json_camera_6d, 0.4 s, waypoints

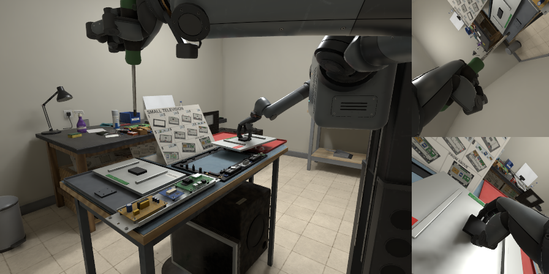R 228 4 1308, 1 98 22, -69 -15 71, 42, tips 16 17 123, 26 75 124, 6 75 124, -14 43 56. L -194 -166 370, -98 16 -8, 10 8 -99, 0, tips 23 -36 94, 25 -44 66, 6 -38 66, -13 -38 60. Base. Camera 370, -1 -98 -22
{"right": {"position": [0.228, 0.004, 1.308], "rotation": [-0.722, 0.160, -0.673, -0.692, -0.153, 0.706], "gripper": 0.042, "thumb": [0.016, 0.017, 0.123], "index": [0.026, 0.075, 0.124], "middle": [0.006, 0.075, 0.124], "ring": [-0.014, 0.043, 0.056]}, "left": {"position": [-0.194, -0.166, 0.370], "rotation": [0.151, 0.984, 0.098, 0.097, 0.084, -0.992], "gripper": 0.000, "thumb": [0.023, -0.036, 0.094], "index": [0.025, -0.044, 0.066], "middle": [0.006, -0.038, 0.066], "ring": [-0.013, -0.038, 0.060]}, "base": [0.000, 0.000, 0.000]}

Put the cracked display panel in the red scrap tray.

{"right": {"position": [0.273, -0.008, 1.351], "rotation": [-0.824, 0.142, -0.549, -0.567, -0.176, 0.805], "gripper": 0.027, "thumb": [0.021, 0.054, 0.111], "index": [0.024, 0.055, 0.119], "middle": [0.006, 0.057, 0.118], "ring": [-0.013, 0.043, 0.056]}, "left": {"position": [-0.194, -0.165, 0.369], "rotation": [0.153, 0.983, 0.099, 0.097, 0.085, -0.992], "gripper": 0.000, "thumb": [0.023, -0.036, 0.094], "index": [0.025, -0.045, 0.064], "middle": [0.006, -0.037, 0.060], "ring": [-0.013, -0.038, 0.060]}, "base": [0.000, 0.000, 0.000]}
